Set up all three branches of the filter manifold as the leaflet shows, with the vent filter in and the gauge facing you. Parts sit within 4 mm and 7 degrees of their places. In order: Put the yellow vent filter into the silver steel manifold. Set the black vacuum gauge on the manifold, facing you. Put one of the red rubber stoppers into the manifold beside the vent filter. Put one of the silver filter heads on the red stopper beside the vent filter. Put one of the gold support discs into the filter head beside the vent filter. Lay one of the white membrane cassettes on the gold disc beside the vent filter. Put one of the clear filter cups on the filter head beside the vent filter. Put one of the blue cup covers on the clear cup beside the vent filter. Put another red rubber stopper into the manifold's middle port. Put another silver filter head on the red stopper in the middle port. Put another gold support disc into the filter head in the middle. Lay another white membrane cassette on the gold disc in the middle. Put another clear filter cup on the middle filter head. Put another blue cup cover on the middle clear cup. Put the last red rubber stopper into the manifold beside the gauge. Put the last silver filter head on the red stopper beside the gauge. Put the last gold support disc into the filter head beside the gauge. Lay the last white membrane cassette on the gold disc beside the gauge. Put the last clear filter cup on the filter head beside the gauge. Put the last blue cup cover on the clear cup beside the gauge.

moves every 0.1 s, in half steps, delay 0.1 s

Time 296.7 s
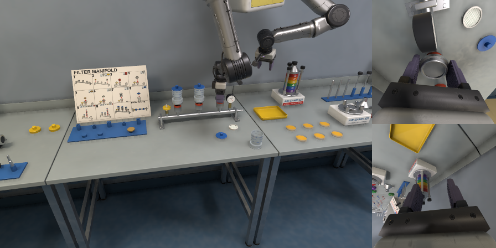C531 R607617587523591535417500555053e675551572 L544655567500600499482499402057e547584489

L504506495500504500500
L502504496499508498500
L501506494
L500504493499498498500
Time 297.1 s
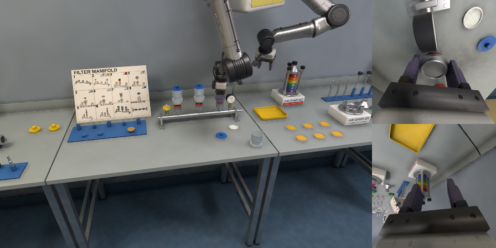C531 R607617588523591535417500555053e675551572 L544655567500600500482500402057e547583489

L499506494500494500500
L497506495
L497506495498500501500
L495504496498506501500
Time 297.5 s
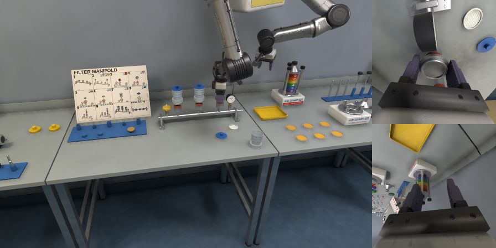C531 R607617588523591535417500555053e675551572 L544655567500600500484500401057e548583489

L493506497
L492506498
L493504500498496501500
L492504502500494500500
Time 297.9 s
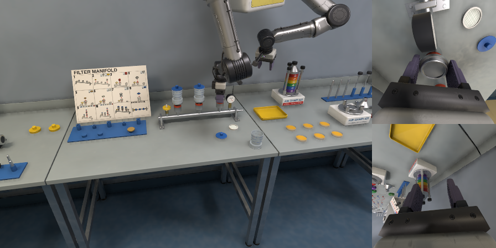C531 R607617587523591535417500555053e675551572 L544655567501600500482500402057e547584489

L494506501501498502500
L494506501501504502500
L495504503501508502500
L498504504501504502500
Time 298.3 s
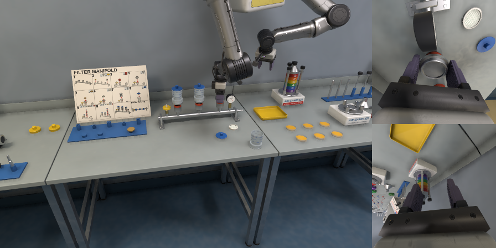C531 R607617587523591535416500555053e675551572 L544655567501600499483500402057e547584489

L497504502501496502500
L495504503500492500500
L498504504500496500500
L498504504501504502500
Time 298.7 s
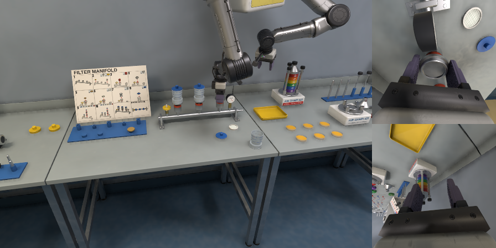C531 R607617587523591535417500555053e675551572 L544655567501600499484499401057e548583490

L498504501503508501500
hold
L498504504500498500500
L499504503500492500500
